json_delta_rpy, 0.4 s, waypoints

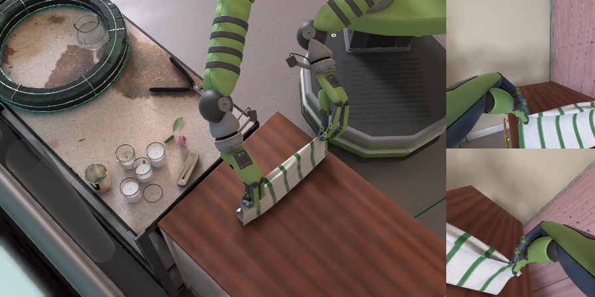R 770 -558 880, 32 -2 -95, 81 53 26, 0, tips 15 29 146, 24 44 144, 6 43 144. L 602 -361 884, 62 -14 -77, -66 -63 -41, 0, tips 15 -33 146, 24 -45 145, 6 -46 144. Camera 1264 -571 2131, -45 -3 -89, 1 100 -4

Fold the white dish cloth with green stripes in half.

{"right": {"position": {"x": -13.4, "y": -13.8, "z": -20.7}, "rotation": {"roll": -4.0, "pitch": 4.7, "yaw": -0.7}, "thumb": {"thumb_x": 0.7, "thumb_y": 8.8, "thumb_z": -0.1}, "index": {"index_x": -1.3, "index_y": -4.1, "index_z": -2.0}, "middle": {"middle_x": 0.2, "middle_y": -4.9, "middle_z": -2.2}}, "left": {"position": {"x": -12.8, "y": -13.0, "z": -21.7}, "rotation": {"roll": -2.1, "pitch": 2.9, "yaw": -0.2}, "thumb": {"thumb_x": 0.8, "thumb_y": -9.7, "thumb_z": -0.4}, "index": {"index_x": -2.2, "index_y": 6.7, "index_z": -3.2}, "middle": {"middle_x": -0.4, "middle_y": 3.8, "middle_z": -1.5}}}
